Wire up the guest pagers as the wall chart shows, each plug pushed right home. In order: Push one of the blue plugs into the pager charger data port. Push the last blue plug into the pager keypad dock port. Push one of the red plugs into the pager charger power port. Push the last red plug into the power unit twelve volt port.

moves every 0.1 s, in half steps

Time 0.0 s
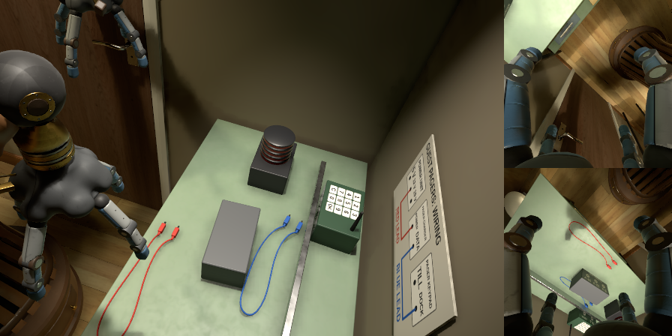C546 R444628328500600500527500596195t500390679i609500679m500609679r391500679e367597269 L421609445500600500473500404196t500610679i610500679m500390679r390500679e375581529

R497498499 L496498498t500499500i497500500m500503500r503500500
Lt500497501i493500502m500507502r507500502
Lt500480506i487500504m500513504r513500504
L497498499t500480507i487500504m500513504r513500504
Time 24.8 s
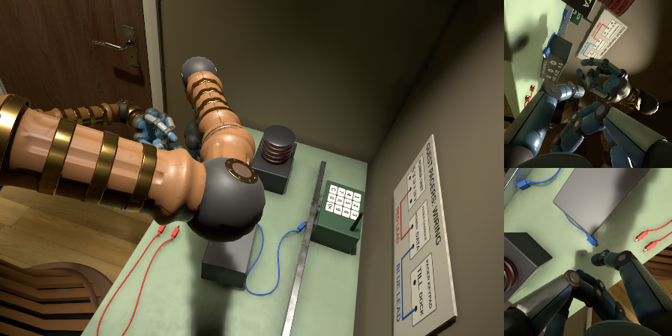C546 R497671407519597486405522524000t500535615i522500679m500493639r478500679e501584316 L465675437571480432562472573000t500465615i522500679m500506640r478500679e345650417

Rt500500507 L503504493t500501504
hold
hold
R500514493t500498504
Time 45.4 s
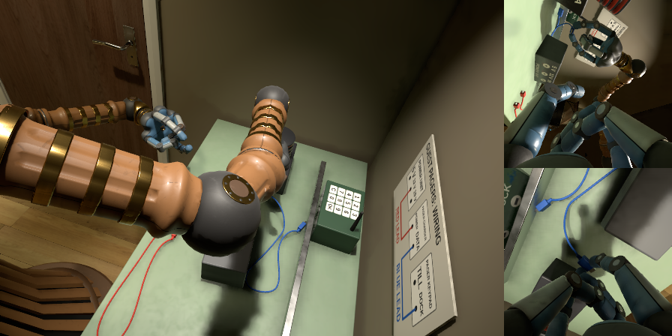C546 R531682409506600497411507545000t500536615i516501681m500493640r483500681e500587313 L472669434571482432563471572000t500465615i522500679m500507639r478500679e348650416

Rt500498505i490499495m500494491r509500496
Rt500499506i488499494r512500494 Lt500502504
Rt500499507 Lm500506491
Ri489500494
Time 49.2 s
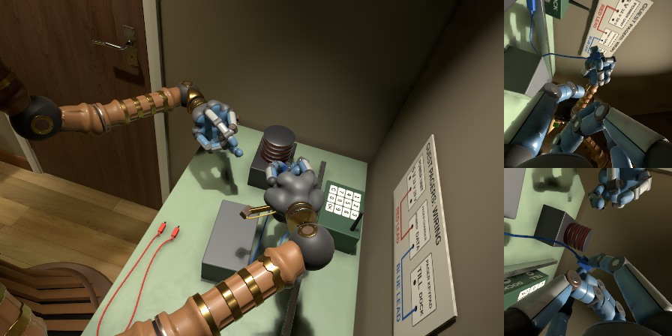C546 R540648394496531595546416529000t500534614i515500680m500492639r483500681e452632274 L508652415556495417573457552000t500465615i522500679m500506640r478500679e388640411

R502492492534506545500 L523486491504502500500
R501490490534502545500e498508524 L525484487504502500500
R503488489534502545500e504504521 L528484485504504500500t500501505
R502486487533498543500 L532480483504504500500t500500506
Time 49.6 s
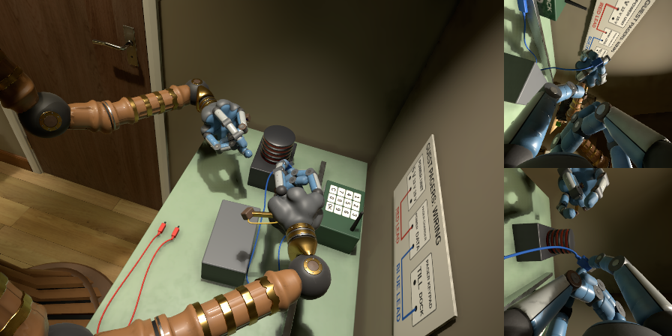C546 R542645391494500600577436504000t500534614i515500680m500493640r483500681e450635279 L515649412553497416575455549000t500466614i522500679m500507639r478500679e394636411

R502484487529496541500 L534478482504504500500
R501484490524494532500 L530480484t500500507
R500488493518494522500 L525482487502500499500
R498492497510498513500 L512490493502500499500t500501507
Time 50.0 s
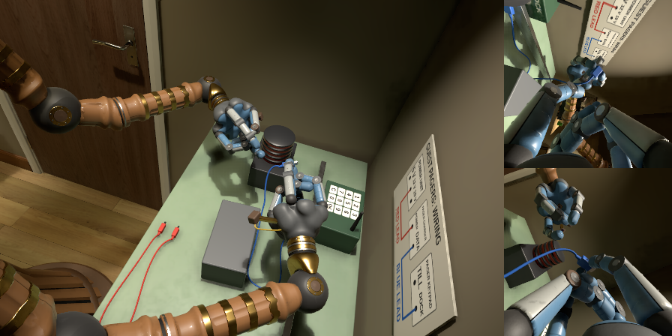C546 R543641389493480598591458498000t500534614i515500680m500492639r483500681e451635283 L523645408552499414575453546000t500465615i522500679m500507640r478500679e400632411

L501496497t500502504
hold
hold
Lt500501505
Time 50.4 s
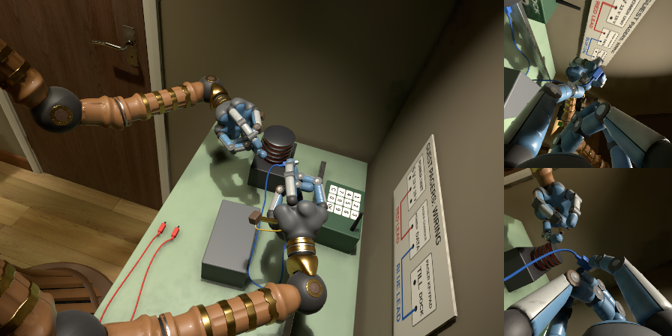C546 R543641388494479597591460497000t500534614i515500680m500493639r483500681e451635284 L523645408552499414575453546000t500466614i522500679m500507639r478500679e401632411

Lt500501506
L497498502t500500507
L495498503
hold
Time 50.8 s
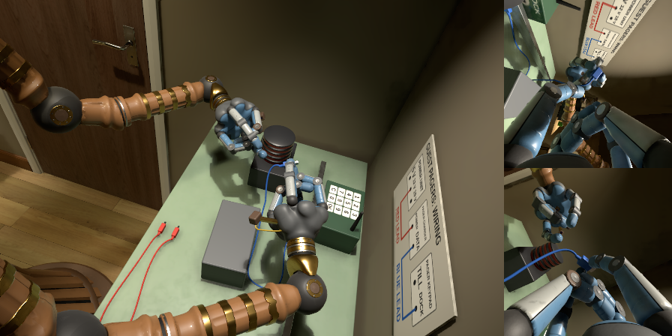C546 R543641388494479597591460497000t500534614i515500680m500492639r483500681e451635284 L523645408552499414575453546000t500465615i522500679m500507639r478500679e400632411

hold
Lt500502504
hold
hold
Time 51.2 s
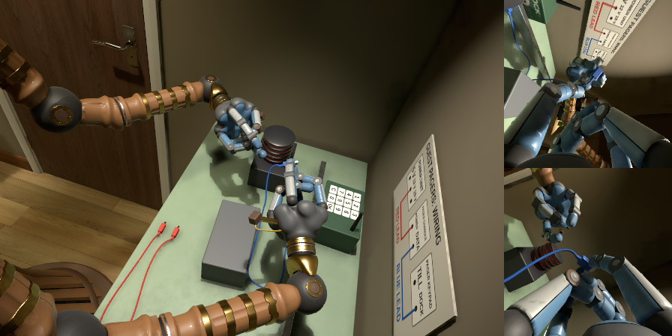C546 R543641388494479598591459497000t500534614i515500680m500492639r483500681e451635284 L523645408552499414575453546000t500465614i522500679m500507639r478500679e400632411

Lt500501505
Lt500500506
hold
Lt500500507
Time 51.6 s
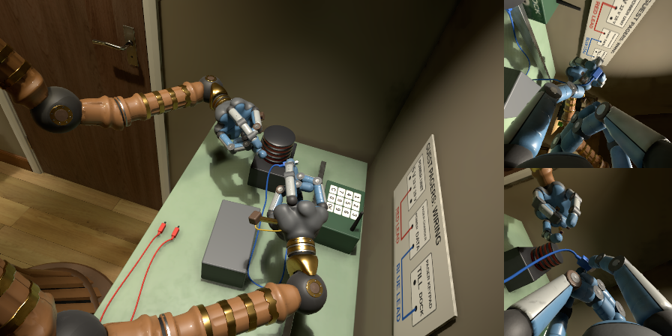C546 R543641388494479598591459497000t500534614i515500680m500493640r483500681e451635284 L523645408552499414575453546000t500465615i522500679m500507639r478500679e400632411

hold
hold
Lt500502504
Lm500506491
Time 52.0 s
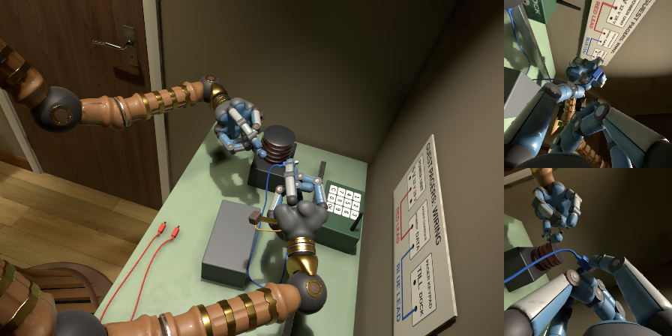C546 R543641388494479598591459497000t500534614i515500680m500492639r483500681e451635284 L523645408552499414575453546000t500465615i522500679m500506640r478500679e400632411

hold
Lt500501505
Lt500501506
Lt500500507m500506491
hold
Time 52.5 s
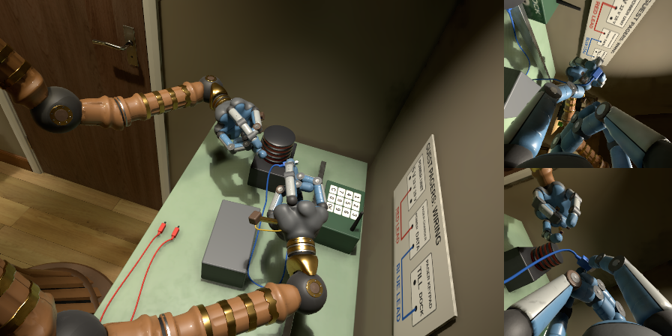C546 R543641388494479598591459497000t500534614i515500680m500493640r483500681e451635284 L523645408552499414575453546000t500465615i522500679m500507639r478500679e400632411

L497496499
L507496489502500499500
L519496477503500498500t500501504m500506491
L527494463506500499500
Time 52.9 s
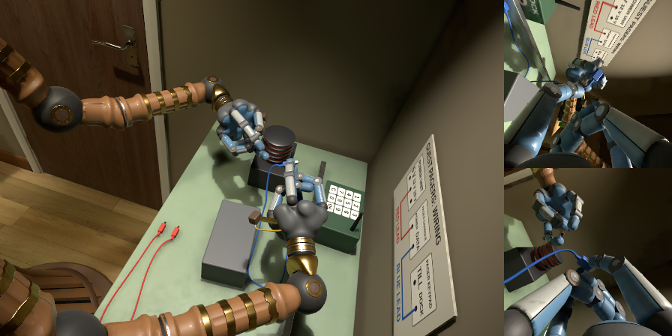C546 R543641388494479598591459497000t500534614i515500680m500492639r483500681e451635284 L526645406551500414575452545000t500465615i522500679m500507640r478500679e402631410

L533492454506498499500
L532492457506498499500t500501505
L525494464506498499500t500501506
L518494475506498499500
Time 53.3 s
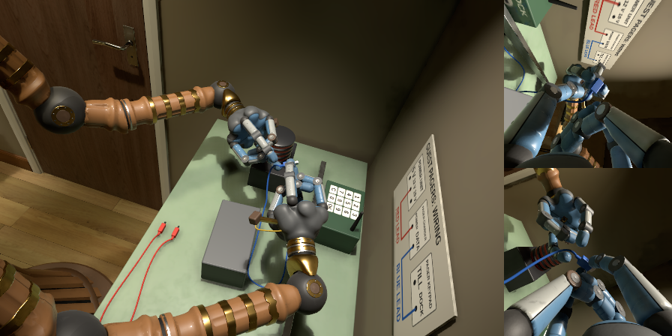C546 R543641388494479598591460497000t500534614i515500680m500493640r483500681e451635284 L533644396552504415574449543000t500465615i522500679m500507639r478500679e405629407

L511496484t500500507
L505496492
hold
Lt500502504m500506491
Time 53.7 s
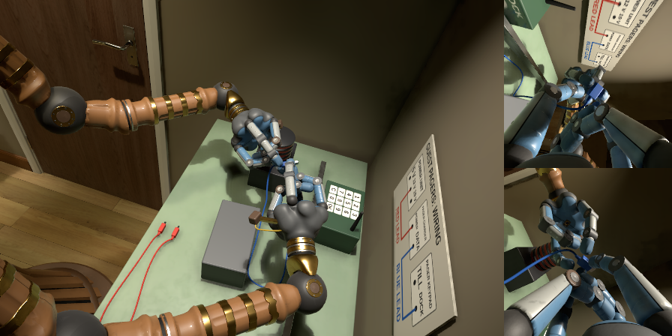C546 R543641388494479598591459497000t500534614i515500680m500492639r483500681e451636284 L535643394552505415574448543000t500465615i522500679m500507640r478500679e406629406

Lm500506491
Li495500500r505500500
Lt500501505
Lt500500506i495500500m500506491r505500500
Li494500499r506500499
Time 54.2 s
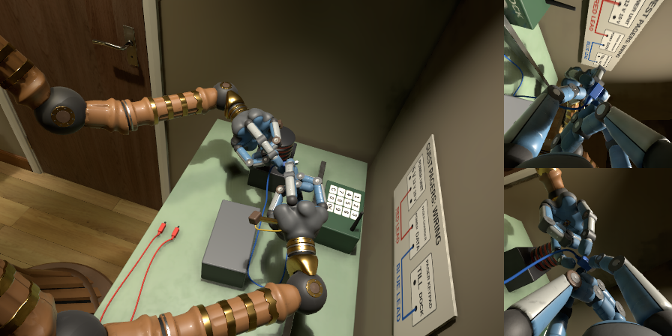C546 R543641388494479598591459497000t500534614i515500680m500493640r483500681e451636284 L535643394553505415574448543000t500465615i518500679m500507639r482500679e406629406

Lt500500507i493500498r507500498
Lt500501507i492500497r508500497
Li492500497r508500497
Lt500501504i492500497m500506491r508500497
